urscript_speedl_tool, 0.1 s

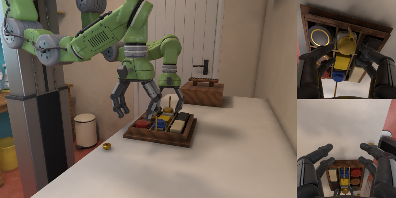R -32 184 538, 0 100 0, -95 0 31, 61, tips 19 -38 146, 18 38 147, -18 37 147, -18 -38 146. L 83 264 819, -2 99 -10, 99 0 -13, 55, tips 18 35 147, 18 -35 146, -18 -35 147, -18 35 147. Base. Camera 333, 0 26 97, 100 0 0

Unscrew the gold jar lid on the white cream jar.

speedl(in_tool([0.000, 0.000, 0.000, 0.00, 0.00, 0.00]), a=5) # right
rq_move(134) # right
set_thumb([0.000, 0.000, 0.000]) # right
set_index([0.000, 0.000, 0.000]) # right
set_middle([0.000, 0.000, 0.000]) # right
set_ring([0.000, 0.000, 0.000]) # right
speedl(in_tool([0.001, -0.019, 0.003, 0.13, 0.00, 1.07]), a=5) # left
rq_move(145) # left
set_thumb([0.000, 0.000, 0.000]) # left
set_index([0.000, 0.000, 0.000]) # left
set_middle([0.000, 0.000, 0.000]) # left
set_ring([0.000, 0.000, 0.000]) # left
set_base([0.000, 0.000, 0.00])
